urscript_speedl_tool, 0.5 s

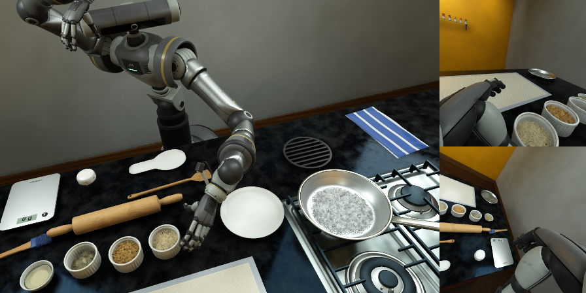R -433 349 931, 0 100 0, -49 0 -87, 81, tips 13 -10 103, 18 89 104, 3 89 105, -11 90 102, -24 88 86. L -151 719 510, -79 61 -10, -5 10 99, 81, tips 13 31 89, 18 -110 90, 3 -111 91, -11 -111 88, -25 -103 72. Camera 809, -4 65 76, 100 6 0

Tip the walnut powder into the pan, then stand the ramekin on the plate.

speedl(in_tool([0.000, 0.000, 0.000, 0.00, 0.00, 0.00]), a=5) # right
rq_move(0) # right
set_thumb([0.000, 0.000, 0.000]) # right
set_index([0.000, 0.000, 0.000]) # right
set_middle([0.000, 0.000, 0.000]) # right
set_ring([0.000, 0.000, 0.000]) # right
set_little([0.000, 0.000, 0.000]) # right
speedl(in_tool([-0.002, 0.000, 0.029, 0.00, 0.00, 0.00]), a=5) # left
rq_move(0) # left
set_thumb([-0.002, -0.010, 0.010]) # left
set_index([0.000, 0.011, 0.008]) # left
set_middle([0.000, 0.010, 0.008]) # left
set_ring([0.000, 0.010, 0.008]) # left
set_little([0.003, 0.009, 0.011]) # left
